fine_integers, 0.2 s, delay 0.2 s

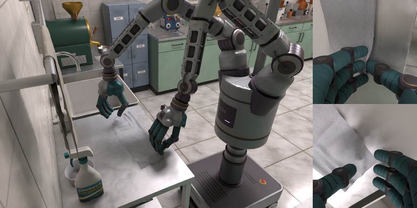R 778 -326 922, 0 0 -100, 79 -61 0, 38, tips 0 -34 232, 37 33 234, 0 32 234, -37 32 234. L 649 65 902, 42 1 -91, -91 -1 -42, 0, tips 0 16 230, 37 -5 233, 0 -11 235, -37 -3 232. Camera 1034 856 1695, -36 -78 -52, -91 42 0
77822,-32564,92162,28221,13797,4,3822,0,-3421,23189,3685,3259,23427,0,3232,23447,-3685,3168,23427,64859,6520,90210,-19867,19725,-4317,0,0,1629,23039,3685,-527,23273,0,-1120,23526,-3685,-300,23246

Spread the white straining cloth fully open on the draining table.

77766,-32590,96103,28263,13803,-95,4616,0,-3842,23213,3685,3624,23425,0,3611,23446,-3685,3604,23427,64846,6521,90214,-19860,19731,-4324,0,0,1145,22802,3685,-519,23318,0,-411,23245,-3685,-311,23330
